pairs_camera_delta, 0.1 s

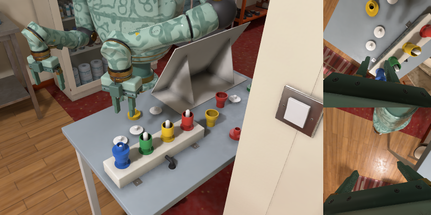R -450 -95 1125, 1 80 60, 94 20 -28, 110. L -114 9 865, 1 81 59, 93 22 -31, 41. Base. Camera 675, -1 -80 -60

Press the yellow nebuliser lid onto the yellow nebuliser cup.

R: position x=+0 y=+0 z=+0 rotation rx=+0.0 ry=+0.0 rz=+0.0 | L: position x=+2 y=-30 z=+47 rotation rx=+0.5 ry=+0.1 rz=-0.1 | base forward=+0 left=+0 turn_left=+0.0
